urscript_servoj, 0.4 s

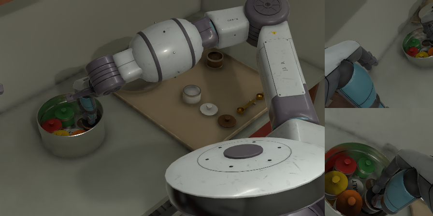R joints -24 123 61 117 65 -80 94, 747 -301 84, 1 0 -100, 85 -53 1, 5, tips 21 44 153, 30 68 154, 5 70 155. L joints 117 24 -46 92 71 -95 13, 806 6 264, 0 1 -100, -71 70 0, 119, tips 21 14 152, 30 -130 154, 6 -130 154. Torso joints 282. Base. Camera 23 497 1047, 38 -64 -66, -86 -51 0
servoj([-0.4235, 2.1512, 1.0626, 2.0432, 1.1280, -1.3979, 1.6440]) # right
rq_move(245) # right
set_thumb([0.021, 0.044, 0.153]) # right
set_index([0.030, 0.068, 0.154]) # right
set_middle([0.005, 0.070, 0.155]) # right
servoj([2.0479, 0.4213, -0.8032, 1.6047, 1.2410, -1.6504, 0.2183]) # left
rq_move(0) # left
set_thumb([0.021, 0.014, 0.152]) # left
set_index([0.030, -0.130, 0.154]) # left
set_middle([0.006, -0.130, 0.154]) # left
set_torso([0.282])
set_base([0.000, 0.000, 0.0000])

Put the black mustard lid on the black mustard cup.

servoj([-0.4363, 2.1504, 1.0498, 2.0485, 1.1091, -1.3849, 1.6591]) # right
rq_move(255) # right
set_thumb([0.020, 0.054, 0.150]) # right
set_index([0.029, 0.064, 0.152]) # right
set_middle([0.006, 0.063, 0.152]) # right
